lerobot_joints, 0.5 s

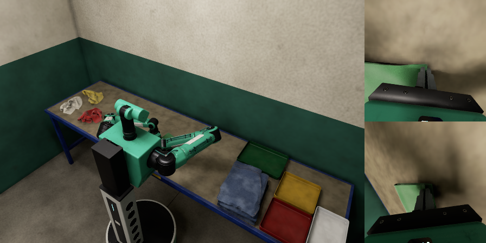R joints 89 15 -119 131 46 -92 47, 414 -57 29, 51 -13 -85, -83 20 -52, 3. L joints 52 44 -70 124 65 -94 63, 437 153 17, -1 -7 -100, 18 98 -7, 3. Torso joints 606. Base. Camera -679 -877 1470, 64 44 -63, 57 -82 0
{"right_j1.pos": 88.6, "right_j2.pos": 15.2, "right_j3.pos": -119.1, "right_j4.pos": 130.8, "right_j5.pos": 46.3, "right_j6.pos": -92.1, "right_j7.pos": 47.5, "right_grip.pos": 3, "left_j1.pos": 51.6, "left_j2.pos": 43.8, "left_j3.pos": -69.6, "left_j4.pos": 123.6, "left_j5.pos": 64.9, "left_j6.pos": -94.2, "left_j7.pos": 62.7, "left_grip.pos": 3, "t1.pos": 605.9, "forward.pos": 0.0, "left.pos": 0.0, "turn_left.pos": 0.0}

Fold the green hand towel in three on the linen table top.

{"right_j1.pos": 93.1, "right_j2.pos": 17.3, "right_j3.pos": -116.3, "right_j4.pos": 132.7, "right_j5.pos": 50.6, "right_j6.pos": -90.7, "right_j7.pos": 43.1, "right_grip.pos": 1, "left_j1.pos": 52.8, "left_j2.pos": 45.6, "left_j3.pos": -63.2, "left_j4.pos": 123.5, "left_j5.pos": 73.9, "left_j6.pos": -93.1, "left_j7.pos": 60.4, "left_grip.pos": 0, "t1.pos": 603.3, "forward.pos": -0.1, "left.pos": 0.0, "turn_left.pos": 0.0}
